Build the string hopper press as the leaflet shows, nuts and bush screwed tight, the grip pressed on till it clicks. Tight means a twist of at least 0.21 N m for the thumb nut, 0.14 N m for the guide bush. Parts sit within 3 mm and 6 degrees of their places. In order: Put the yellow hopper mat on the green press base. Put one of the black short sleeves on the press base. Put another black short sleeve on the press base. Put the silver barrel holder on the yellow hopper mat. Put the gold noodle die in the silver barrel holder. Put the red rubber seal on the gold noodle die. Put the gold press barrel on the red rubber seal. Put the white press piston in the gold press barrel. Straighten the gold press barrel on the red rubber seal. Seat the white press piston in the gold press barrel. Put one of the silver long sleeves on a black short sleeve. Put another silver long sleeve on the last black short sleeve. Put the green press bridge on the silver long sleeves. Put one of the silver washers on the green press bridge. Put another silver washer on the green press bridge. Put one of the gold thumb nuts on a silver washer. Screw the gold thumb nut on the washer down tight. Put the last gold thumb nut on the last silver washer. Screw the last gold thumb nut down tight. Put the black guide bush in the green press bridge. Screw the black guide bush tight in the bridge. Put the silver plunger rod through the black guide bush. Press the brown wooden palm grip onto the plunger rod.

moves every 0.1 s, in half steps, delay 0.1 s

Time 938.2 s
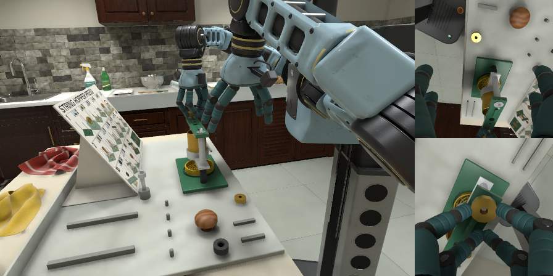C520 R490545436499600502576500565023t519481631i519520631m481504631r481494631e525490504 L517533373489597523407498463112t518566631i519434631m481433631r481566631e552519303

hold
hold
R501498502500516500500
R498498501500532500500i501481493
R496498499500544500500i501481493
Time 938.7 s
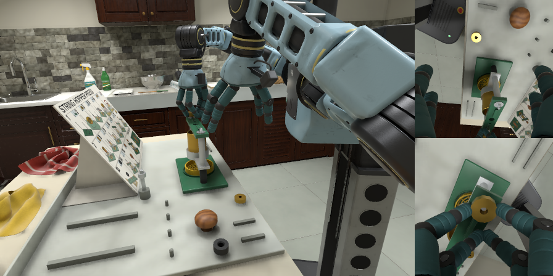C520 R490545436498600501578500562023t519481631i519520631m481504631r481494631e525490504 L517533373489597523407498463112t518566631i519434631m481433631r481566631e552519303

R495498497500550500500i501481493
R496498499500550500500i501481493
R494498500501550502500i501481493
R494498500501550502500i501481493
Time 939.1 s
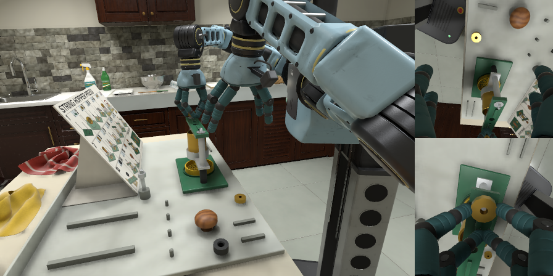C520 R489544435499600502592500539023t518481631i519520631m481504631r481494631e526489503 L517533373489597523407498463112t518566631i519434631m481433631r481566631e552519303

R494498500501550502500i501481493
R494498500500550500500i501481493
R494498502500550500500i502480493
R492498502500550500500i502480492
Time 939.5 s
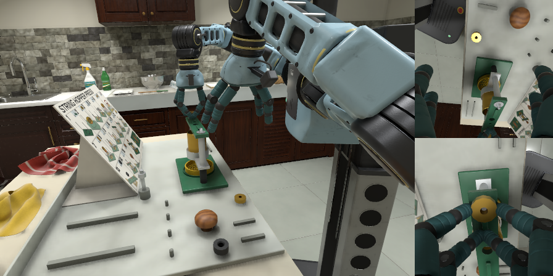C520 R487545435499600502599501511023t518481631i519520631m481504631r481494631e526488501 L517533373489597523407498463112t518566631i519434631m481433631r481566631e552519303

R492498502500550500500i502480492
R495498504500548500500t500511496i502480492
R495498504500548500500i502480492
R495498504501548502500i502480492
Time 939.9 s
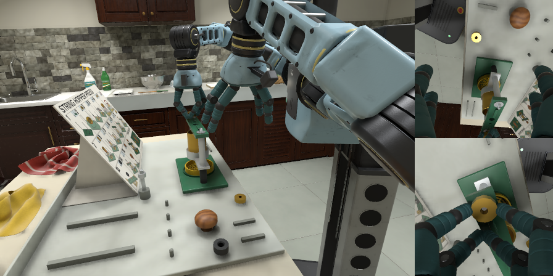C520 R485545435500600502598500478023t518481631i519520631m481504631r481494631e526487500 L517533373489597523407498463112t518566631i519434631m481433631r481566631e552519303

R495498504501550502500i502480492e506486490
R495498505501550502500i502480492
R495498505500550500500i502480492
R495498505500550500500i502480492
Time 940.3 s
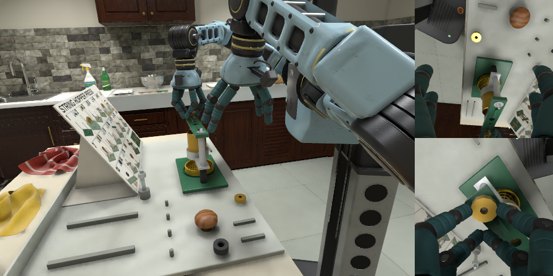C520 R484545435500600502587501451023t518481631i519520631m481504631r481494631e527485499 L517533373489597523407498463112t518566631i519434631m481433631r481566631e552519303

R496498507500550500500i502480492
R496498507500548500500i502480492
R498498507500548500500i502480492
R498498507500548500500i502480492
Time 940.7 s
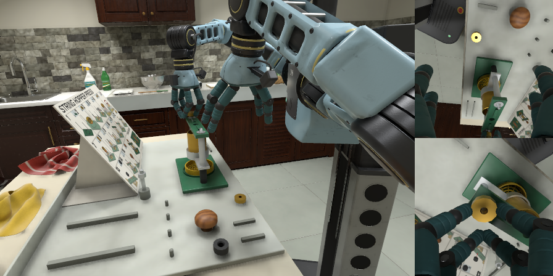C520 R482545436501600502572500430023t518481631i519520631m481504631r481494631e528484499 L517533373489597523407498463112t518566631i519434631m481433631r481566631e552519303

R498498509500550500500i502480492
R498498509500550500500i502480492
R499498511500550500500i502480492
R499498511500550500500i502480492
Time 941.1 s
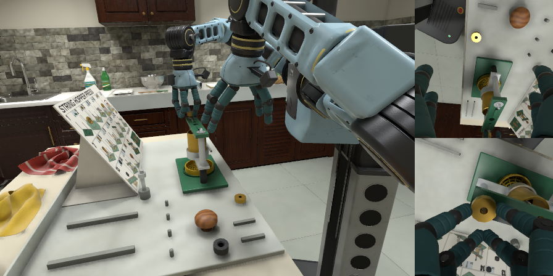C520 R481545437502600501549500413023t518481631i519520631m481504631r481494631e529482498 L517533373489597523407498463112t518566631i519434631m481433631r481566631e552519303

R501498510500550500500i502480492
R501498510500550500500i502480492
R501498510500548500500i502480492
R501496510500548500500i502480492
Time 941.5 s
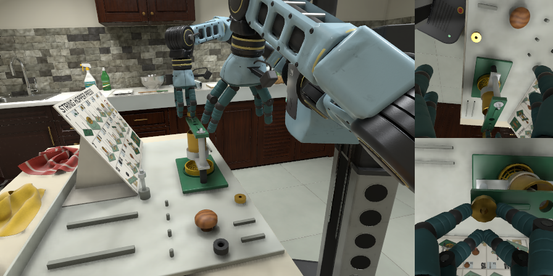C520 R481545439502600501521500402023t518481631i519520631m481504631r481494631e530481499 L517533373489597523407498463112t518566631i519434631m481433631r481566631e552519303

R503496510500550500500i502480492
R503496510500550500500i502480492
R503496510500550500500i502480492
R505496511500550500500i502480492
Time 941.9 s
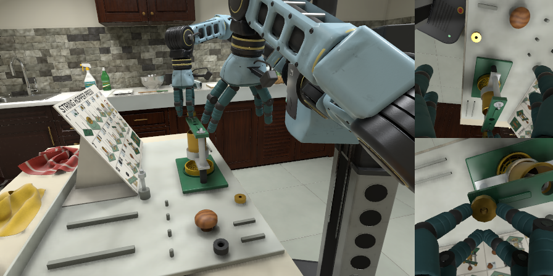C520 R481545440502600500489500401023t518481631i519520631m481504631r481494631e531479499 L517533373489597523407498463112t518566631i519434631m481433631r481566631e552519303

R505496511500550500500i502480492e512484492
R505496509500548500500i502480492
R505496509500548500500i502480492
R507498509500548500500i502480492e517476485
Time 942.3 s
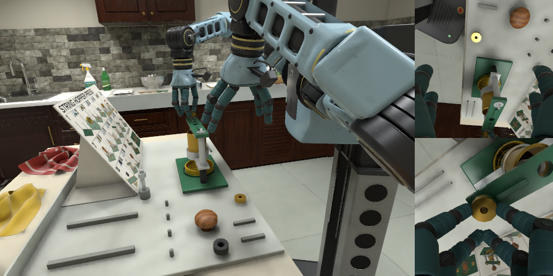C520 R481545442502600499464500407023t518481631i519520631m481504631r481494631e533477498 L517533373489597523407498463112t518566631i519434631m481433631r481566631e552519303

R507498509500546500500i502480492e530460465
R506496507500534500500i502480492
Ri502480492
Ri502480492
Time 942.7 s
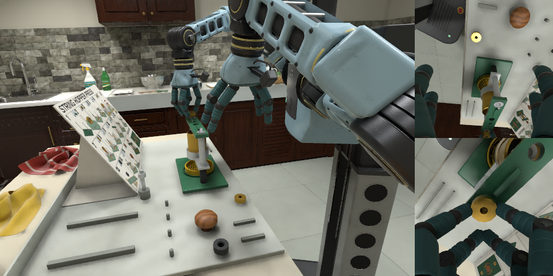C520 R482545443502600499441500419023t518481631i519520631m481504631r481494631e537471494 L517533373489597523407498463112t518566631i519434631m481433631r481566631e552519303

Ri503480492
Ri503480492
Ri503480492
Ri503480492
Ri503480492
Ri503480492
R505494503i503480492
Ri503480492
Ri503480492
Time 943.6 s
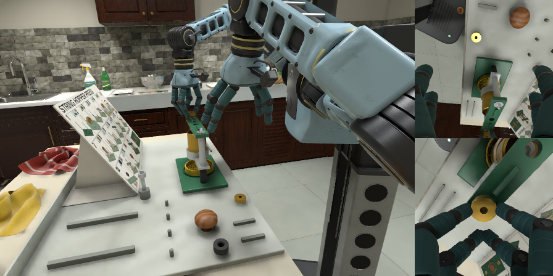C520 R482544443502600499439500421023t518481631i519520631m481504631r481494631e538471494 L517533373489597523407498463112t518566631i519434631m481433631r481566631e552519303

Ri503480492
Ri503480492
Ri503480492
Rt500506498i501490496m500489495r500511495
Rt500499500i500499500m500499500r500499500
Rt500498500i500502500m500502500r500498500
R502496501t500496500i500504500m500504500r500496500
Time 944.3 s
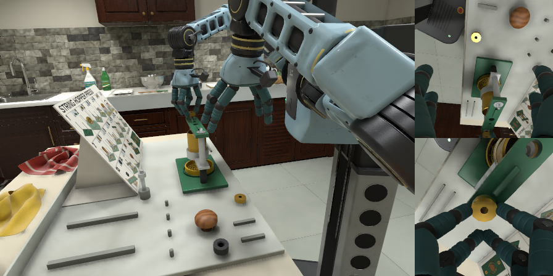C520 R482544443502600499439500421024t518480631i519521631m481505632r481493632e538470494 L516533373489597523407498463112t518566631i519434631m481433631r481566631e552519303

Rt500489500i500510499m500516499r500486499
Rt500485500i500516499m500526499r500477499
Rt500491500i500510500
Rt500498500i500502500
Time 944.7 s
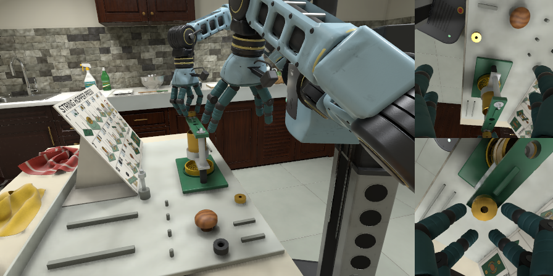C520 R482544443502600499439500421044t518470631i519530631m481518631r481481632e538471494 L517533373489597523407498463112t518566631i519434631m481433631r481566631e552519303

Rm500506500
hold
R502498501500492500500
R500496500500476500500
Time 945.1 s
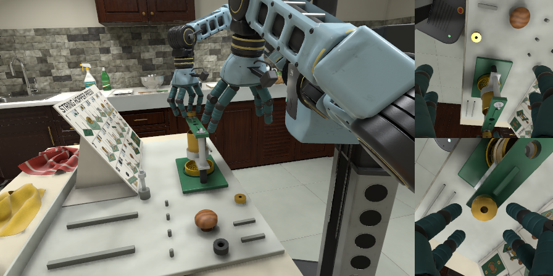C520 R482544443502600499439500421049t518468631i519533631m481532631r481468631e538471494 L517533373489597523407498463112t518566631i519434631m481433631r481566631e552519303

R498494494500452500500
R497492490500428500500
R498494486500410500500
R500494485500402500500e482518503
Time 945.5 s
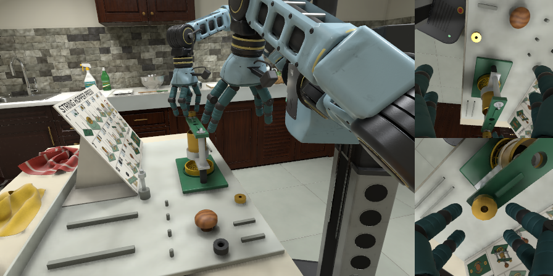C520 R481543442502600499459501409048t518468631i519532631m481532631r481468631e536472494 L517533373489597523407498463112t518566631i519434631m481433631r481566631e552519303

R502496485500398500500
R503496487500398500500
R504498486500398500500
R507500488500398500500
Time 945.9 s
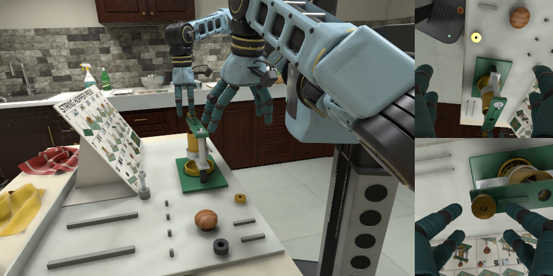C520 R481542439502600501516501401048t518468631i519532631m481532631r481468631e533475495 L517533373489597523407498463112t518566631i519434631m481433631r481566631e552519303

R511500487498398501500
R513502488498398501500
R516502489498398501500
R517500493500400500500
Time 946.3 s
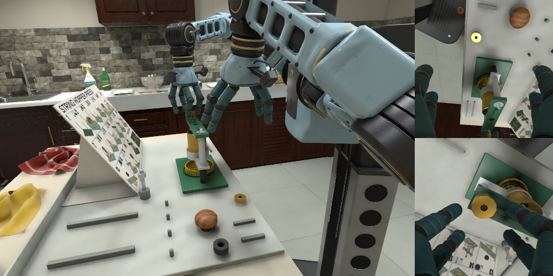C520 R482543436502600502569500428048t518468631i519532631m481532631r481468631e530479496 L517533373489597523407498463112t518566631i519434631m481433631r481566631e552519303

R517498495500400500500
R518498497500400500500
R518498499500398500500e495512512
R519498501500398500500
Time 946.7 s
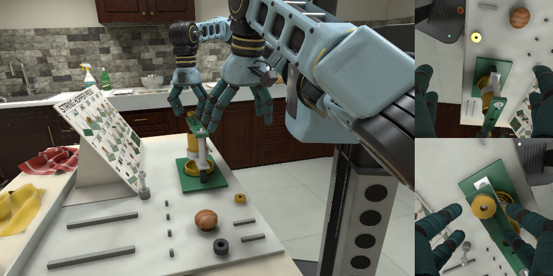C520 R485543435500600502598500479048t518468631i519532631m481532631r481468631e529482499 L517533373489597523407498463112t518566631i519434631m481433631r481566631e552519303

R520498505500398500500
R519498507500398500500
R517500510500398500500
R516500512500398500500
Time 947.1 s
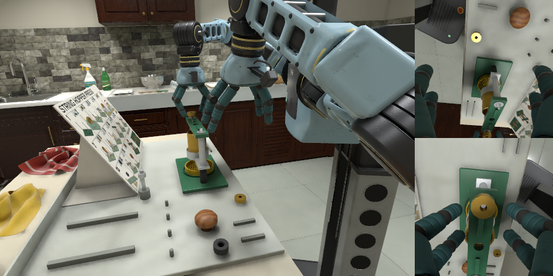C520 R489542435499600502593500538048t518468631i519532631m481532631r481468631e528484501 L517533373489597523407498463112t518566631i519434631m481433631r481566631e552519303

R514500513500398500500
R515500515500398500500
R511500516500398500500
R509500518500398500500e499516519
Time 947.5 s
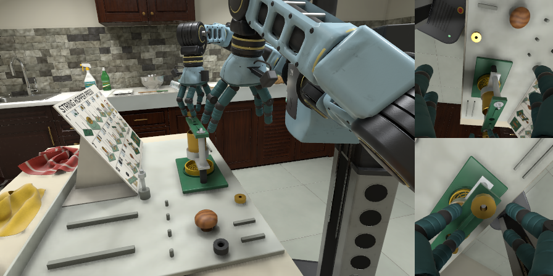C520 R491543437498600501555500583048t518468631i519532631m481532631r481468631e527488505 L517533373489597523407498463112t518566631i519434631m481433631r481566631e552519303

R505500519500398500500
R504498520499398498500
R501498518499398498500
R499498517500398500500
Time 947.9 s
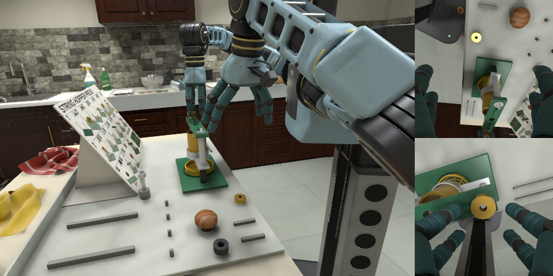C520 R492543441498600499491500600048t518468631i519532631m481532631r481468631e526492509 L517533373489597523407498463112t518566631i519434631m481433631r481566631e552519303

R497500518500398500500
R494500516500398500500
R492500515500400500500e496516507
R491500513500400500500
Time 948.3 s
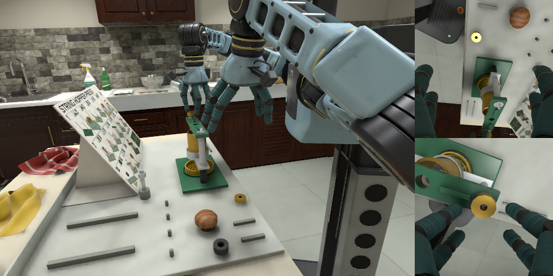C520 R491543444499600498442500581048t518468631i519532631m481532631r481468631e526495511 L517533373489597523407498463112t518566631i519434631m481433631r481566631e552519303

R489500511500398500500
R488498510500398500500
R487500506500398500500
R485500504500398500500
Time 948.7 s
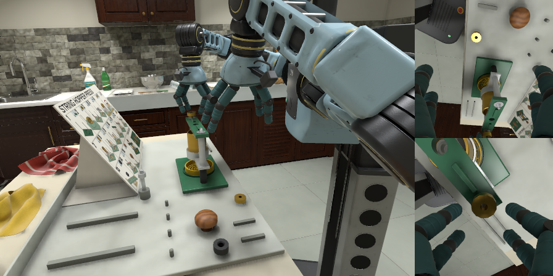C520 R488543445500600498406501535048t518468631i519532631m481532631r481468631e525498511 L517533373489597523407498463112t518566631i519434631m481433631r481566631e552519303

R486502502500402500500
R487502499500412500500
R491504498501430502500e496506493
R495504497501448502500
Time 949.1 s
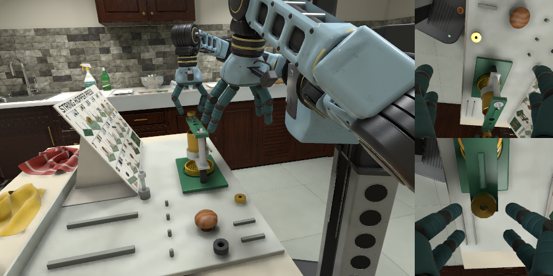C520 R485543446501600498402501479048t518468631i519532631m481532631r481468631e523501510 L517533373489597523407498463112t518566631i519434631m481433631r481566631e552519303

R498504499501466502500
R500502500500482500500
hold
hold
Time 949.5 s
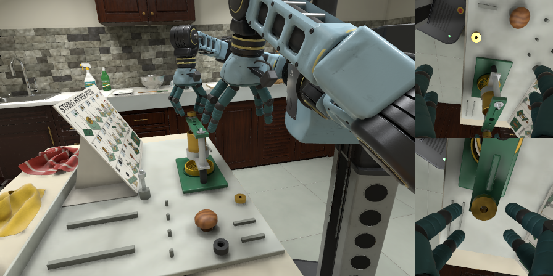C520 R484544445501600499411501455048t518468631i519532631m481532631r481468631e523501509 L517533373489597523407498463112t518566631i519434631m481433631r481566631e552519303

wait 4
R502500501
hold
hold
R502502501t500505500i500495500m500495500r500505500
hold
R503502503t500505500m500495500r500505500
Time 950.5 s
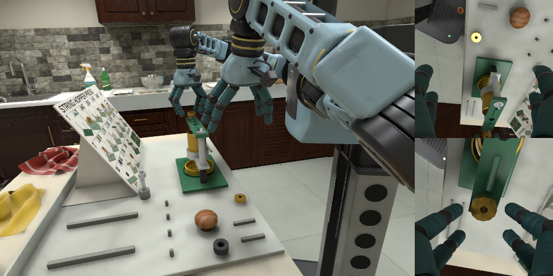C520 R483544445502600499411501455044t518470631i519530631m481531631r481470631e523501509 L517533373489597523407498463112t518566631i519434631m481433631r481566631e552519303

Rt500505500i500495500m500495500r500505500
Rt500504500i500495500m500495500r500505500
R502500501t500505500m500495500r500505500
Rt500504500i500495500m500495500r500505500
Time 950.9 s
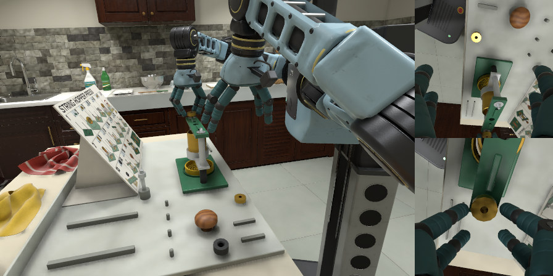C520 R484544445501600499411501455033t518476631i519525631m481525631r481476631e523502509 L517533373489597523407498463112t518566631i519434631m481433631r481566631e552519303

Rt500504500i500495500m500495500r500505500
Rt500504500m500495500r500505500
Rt500499500i500495500m500495500r500505500
Rt500499500i500501500m500495500r500505500
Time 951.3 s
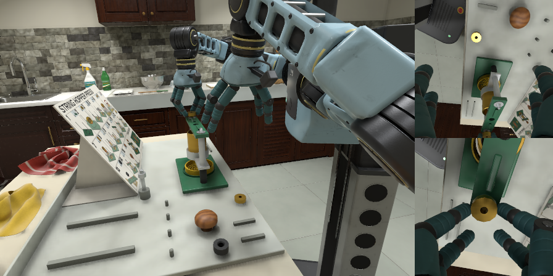C520 R484545445502600499411501455026t518479631i519521631m481519631r481481631e523502509 L517533373489597523407498463112t518566631i519434631m481433631r481566631e552519303

Rm500495500r500505500
Ri500501500m500495500r500505500
Rm500495500r500505500
Rm500495500r500505500
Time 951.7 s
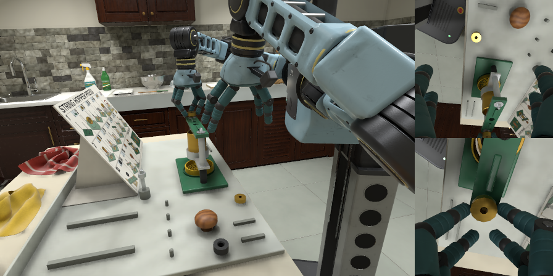C520 R484545445502600499411501455028t518478631i519522631m481514631r481487631e523502509 L517533373489597523407498463112t518566631i519434631m481433631r481566631e552519303

Rm500495500r500505500
Rm500495500r500505500
Rm500495500r500505500
Rt500502500i500496499m500497499r500502499
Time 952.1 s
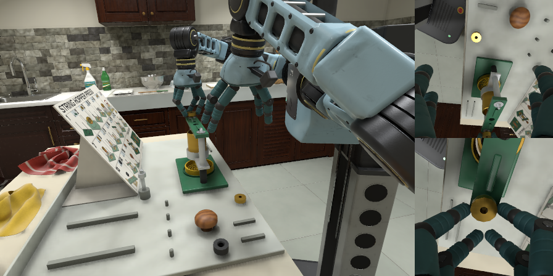C520 R484545445502600499411501455028t518478631i519522631m481508631r481492631e523502509 L517533373489597523407498463112t518566631i519434631m481433631r481566631e552519303

Rt500508498i500488496m500490495r500509495
R505500503498508501500t500505500i500495500m500497500r500503500
R507500504498524501500t500503499i500495499m500494498r500506498
R509498504500538500500t500508497i500487496m500487494r500512494
R509498504500546500500t500512495i500479492m500480489r500519489
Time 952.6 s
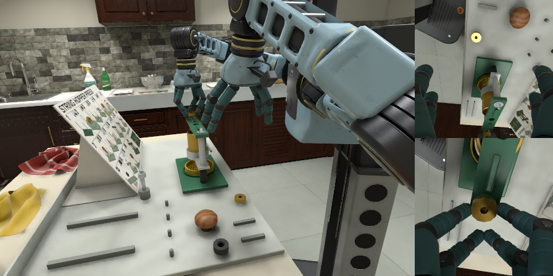C520 R484545445501600498409500459025t518480631i519521631m481507632r481494631e523502510 L517533373489597523407498463112t518566631i519434631m481433631r481566631e552519303

R509498504500548500500
R511498503500550500500t500512496m500480489r500519490
R511498503500550500500
R511498503500550500500
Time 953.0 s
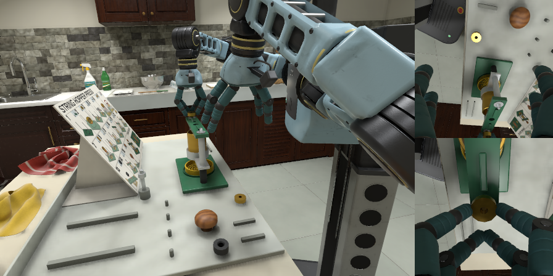C520 R485545446501600498401500485022t518481630i519519631m481505631r481495630e523501511 L517533373489597523407498463112t518566631i519434631m481433631r481566631e552519303

R511498503500550500500
R511498503500550500500
R511498501500550500500e505488503
R511498501500550500500
